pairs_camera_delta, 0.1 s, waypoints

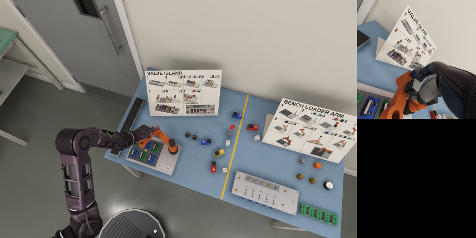R -160 79 1152, 29 34 89, 62 -78 10, 21, tips 13 21 104, 19 54 105, 6 56 105, -9 36 47, -19 35 42. Base. Camera 2076, -3 -41 -91

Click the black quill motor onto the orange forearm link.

position x=-1 y=-4 z=-8 rotation rx=+0.0 ry=+0.0 rz=+0.0 grip=-14 thumb thumb_x=+3 thumb_y=+27 thumb_z=-10 index index_x=-2 index_y=-14 index_z=-5 middle middle_x=-1 middle_y=-13 middle_z=-6 ring ring_x=+0 ring_y=+0 ring_z=+0 little little_x=+0 little_y=+0 little_z=+0 | base forward=+0 left=+1 turn_left=+0.0
